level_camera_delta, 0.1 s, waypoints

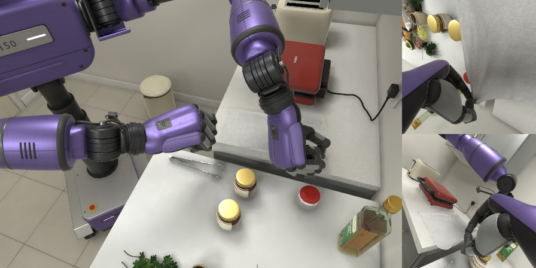R -31 708 549, 50 85 19, 80 -53 29, 0, tips 29 70 196, 33 90 198, 12 79 110, -18 75 98, -39 73 89. L 310 712 454, 85 52 -4, 40 -59 70, 0, tips 27 -69 196, 32 -92 198, 12 -79 110, -18 -75 98, -39 -73 89. Camera 1754, -6 78 63, 100 7 0

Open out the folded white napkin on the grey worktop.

R492529468497501507500t501510496i502490495m500500500r500501500l501499501 L492526467518516502500t503488495i502511495m500501500r499499500l501499500
